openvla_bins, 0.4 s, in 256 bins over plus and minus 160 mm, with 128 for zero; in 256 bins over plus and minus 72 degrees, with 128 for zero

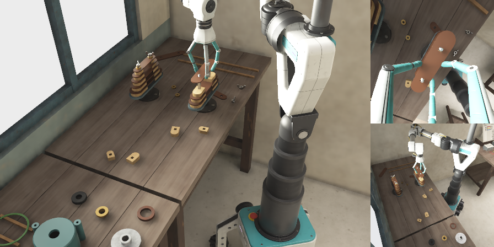R 83 -212 1642, 5 77 63, 90 24 -37, 57, tips 0 -37 199, 29 18 199, -29 17 200. Base. Camera 1051, -3 -78 -63

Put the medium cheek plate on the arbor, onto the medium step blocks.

129 148 145 128 128 128 61 128 128 128 128 128 128 128 128 128 128 128 128
